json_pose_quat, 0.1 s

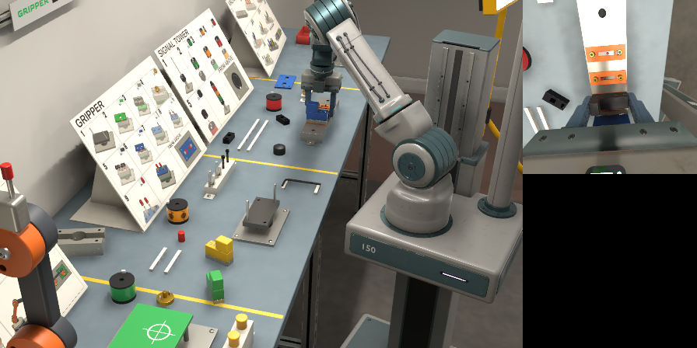R -290 -432 48, 0 0 -100, -27 96 0, 60. Base. Camera 1366 377 899, -74 -45 -50, -52 85 0
{"arm": {"position": [-0.290, -0.432, 0.048], "rotation": [0.000, 0.137, -0.991, 0.001], "gripper": 0.060}, "base": [0.000, 0.000, 0.000]}

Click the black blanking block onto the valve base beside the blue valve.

{"arm": {"position": [-0.290, -0.432, 0.050], "rotation": [0.000, 0.132, -0.991, 0.001], "gripper": 0.074}}
